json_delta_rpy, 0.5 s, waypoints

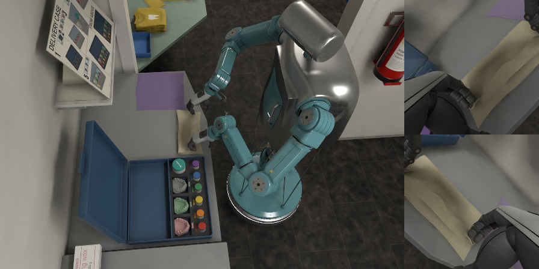R 419 -101 33, -11 -1 -99, 99 5 -11, 54, tips 15 12 124, 21 81 125, 4 82 125. L 421 99 33, -11 0 -99, -99 5 11, 55, tips 15 -12 124, 21 -82 125, 4 -82 125. Base. Camera 523 939 1454, -6 -54 -84, -100 6 4

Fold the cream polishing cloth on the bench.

{"right": {"position": {"x": -0.6, "y": 7.3, "z": -0.1}, "thumb": {"thumb_x": 0.1, "thumb_y": 0.3, "thumb_z": 0.2}, "index": {"index_x": 0.0, "index_y": -0.6, "index_z": 0.0}, "middle": {"middle_x": 0.1, "middle_y": -0.7, "middle_z": 0.0}}, "left": {"position": {"x": -0.9, "y": -9.5, "z": 0.1}, "thumb": {"thumb_x": 0.1, "thumb_y": -0.4, "thumb_z": -0.1}, "index": {"index_x": 0.0, "index_y": 0.7, "index_z": 0.0}, "middle": {"middle_x": 0.1, "middle_y": 0.7, "middle_z": 0.0}}, "base": {"forward": 0.1, "left": 0.1, "turn_left": 0.0}}
